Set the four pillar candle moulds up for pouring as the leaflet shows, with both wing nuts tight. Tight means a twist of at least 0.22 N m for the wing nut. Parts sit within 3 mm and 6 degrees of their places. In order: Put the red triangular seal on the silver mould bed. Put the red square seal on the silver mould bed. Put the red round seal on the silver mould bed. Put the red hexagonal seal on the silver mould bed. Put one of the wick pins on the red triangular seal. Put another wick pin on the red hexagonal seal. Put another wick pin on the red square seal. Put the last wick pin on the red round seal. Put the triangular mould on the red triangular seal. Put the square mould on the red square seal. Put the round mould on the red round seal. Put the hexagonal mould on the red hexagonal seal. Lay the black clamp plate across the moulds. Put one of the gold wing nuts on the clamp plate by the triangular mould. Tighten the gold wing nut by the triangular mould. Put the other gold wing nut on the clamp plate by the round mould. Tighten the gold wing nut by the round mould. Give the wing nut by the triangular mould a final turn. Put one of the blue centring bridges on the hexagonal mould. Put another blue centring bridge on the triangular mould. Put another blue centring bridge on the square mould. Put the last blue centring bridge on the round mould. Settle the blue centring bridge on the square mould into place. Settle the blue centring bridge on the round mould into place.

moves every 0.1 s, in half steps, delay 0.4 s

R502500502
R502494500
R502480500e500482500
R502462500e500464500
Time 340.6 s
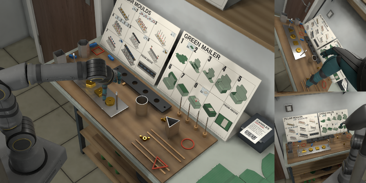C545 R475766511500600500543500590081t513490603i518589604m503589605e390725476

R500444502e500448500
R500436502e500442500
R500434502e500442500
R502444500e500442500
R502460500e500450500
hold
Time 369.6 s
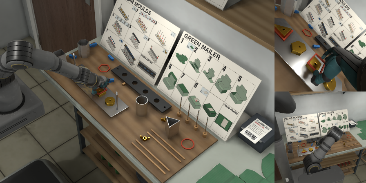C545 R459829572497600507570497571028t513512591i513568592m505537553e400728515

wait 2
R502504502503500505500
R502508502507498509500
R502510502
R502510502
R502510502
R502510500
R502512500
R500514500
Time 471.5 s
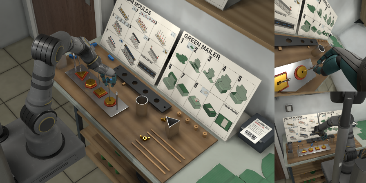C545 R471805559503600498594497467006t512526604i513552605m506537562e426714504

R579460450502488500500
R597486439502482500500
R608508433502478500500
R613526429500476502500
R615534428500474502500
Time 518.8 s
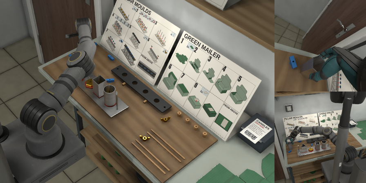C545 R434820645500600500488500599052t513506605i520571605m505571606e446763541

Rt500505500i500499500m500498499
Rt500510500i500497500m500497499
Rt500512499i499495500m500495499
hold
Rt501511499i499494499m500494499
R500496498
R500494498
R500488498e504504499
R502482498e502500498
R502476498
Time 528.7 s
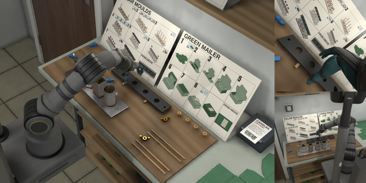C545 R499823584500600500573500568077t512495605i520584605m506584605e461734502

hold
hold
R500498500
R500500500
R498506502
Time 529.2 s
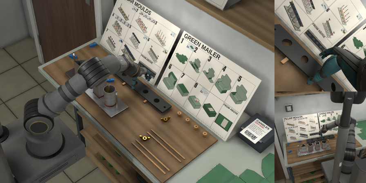C545 R504826582500600500576500565077t512495605i520584605m506584605e463736501

R498514502500500502500
R498524502
R500528500
R500524500
R500518500
R500512500
R500510500
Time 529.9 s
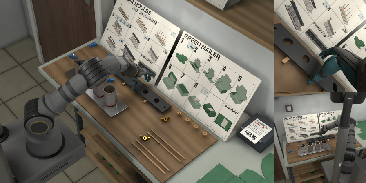C545 R504829582500600500576500565077t512495605i520584605m506584605e463738502

R502508500
hold
hold
hold
R500500498
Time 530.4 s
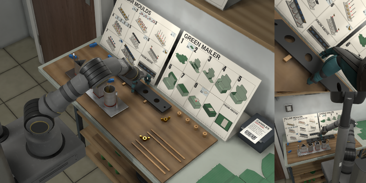C545 R504832582500600500576500565077t512495605i520584605m506584605e464739503

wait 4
R500500500
hold
R500500502
hold
hold
hold
R500500498t500502500i500497500m500498500
R503500496t500504500i500495500m500495500
Rt500504500
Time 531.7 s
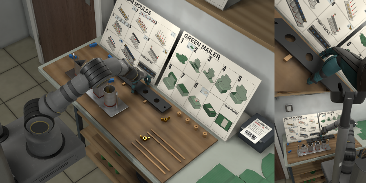C545 R504833582500600500576500565076t512495605i520584605m506584605e464739504

Rt500504500i500496500m500495500
Rt500504500i500496500m500495500
Rt500504500i500496500m500495500
R500496500t500503500i500496500m500495500
R500492500t500503500i500496500m500495500
R500486500t500503500i500496500m500495500
R500480500t500503500i500496500m500500499
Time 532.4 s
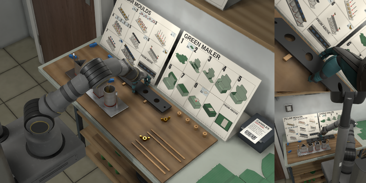C545 R504833582500600500576500565063t513501605i520577605m506576605e464739504

R500472500t500498500i500495500m500501500
R500468498
R500470498i500495500
R500472498i500495500
R500480500t500499500i500495500
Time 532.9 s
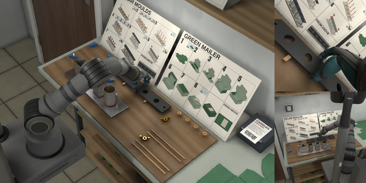C545 R504831582500600500576500565055t513504605i520571605m505572605e463738503

Rt500499500i500495500
Rt500499500i500495500
Rt500499500i500495500
Rt500499500i500494500
Rt500499500i500494500
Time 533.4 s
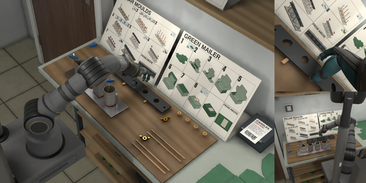C545 R504826582500600500576500565054t513502605i520564605m506573606e462736501

Rt500498500i500494500
Rt500503500i500510501m500502500
Rt500498500i500526500m500508500
Rt500495500i500528500m500510500
Ri500519499
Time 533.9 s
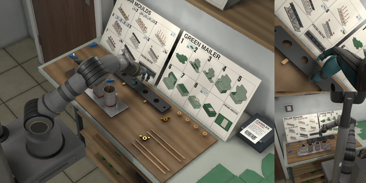C545 R504825582500600500576500565051t512500605i520555606m506573606e462736501

hold
Ri500502499
hold
hold
R500510498
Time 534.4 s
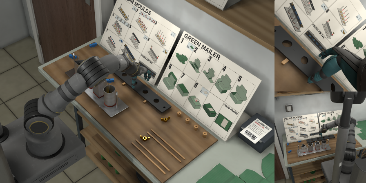C545 R504825582500600500576500565075t512495605i520583606m506583606e462736501

R501520496500502500500
R501530496
R500534498
R500528498
R500520500
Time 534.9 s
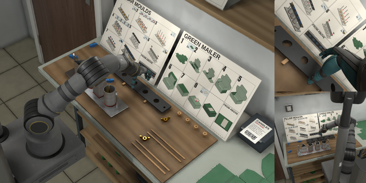C545 R504826582500600500576500565076t512495605i520584605m506583606e462736502

R500512500
R500510500
R500508500
R502506498
hold
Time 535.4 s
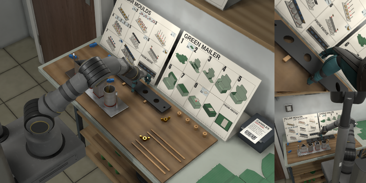C545 R504831582500600500576500565076t512495605i520584605m506583606e463738504

hold
hold
R500500500t500501500i500497500m500498500
Rt500504500i500495500m500496500
Ri500495500m500496500
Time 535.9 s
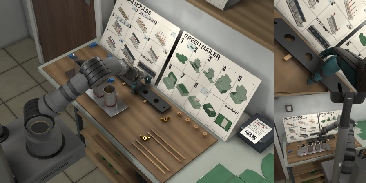C545 R504833582500600500576500565076t512495605i520584605m506583606e464739504

Ri500495500m500496500
Rt500503500i500495500m500495500
Ri500495500m500495500
Rt500503500i500495500m500495500
Rt500503500i500495500m500495500
Ri500495500m500495500
Rt500502500i500501500m500495500
